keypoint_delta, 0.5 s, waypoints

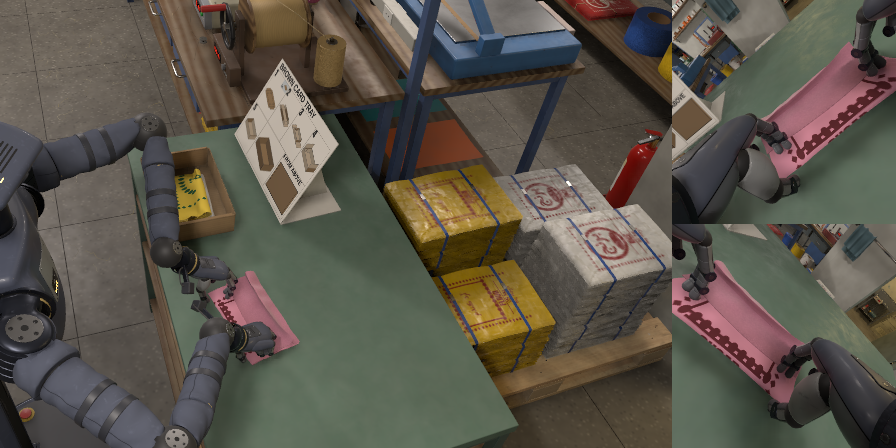R -44 1414 926, 2 100 4, 75 -4 66, 39, tips 15 19 124, 23 73 125, 6 73 125, -10 40 66, -21 39 60. L -148 1414 1087, 5 100 0, -91 4 -42, 37, tips 15 -20 124, 23 -71 125, 6 -73 125, -10 -40 66, -22 -39 59. Base. Camera 2270, 8 72 69, 99 -11 0

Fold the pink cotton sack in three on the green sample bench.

R496505496510500511488501491t501506500i500490500m500492500r500500500l500500499 L496504497513500507485501494t500493500i500509500m500508500r500500500l500500500 B500500500
